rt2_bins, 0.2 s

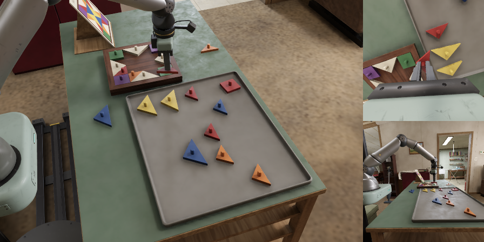R 604 259 102, 0 0 -100, -29 -96 0, 11. Base. Camera 395 -687 800, 18 68 -71, 95 -29 -5

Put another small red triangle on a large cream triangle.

0 122 142 127 128 128 101 255 128 128 128
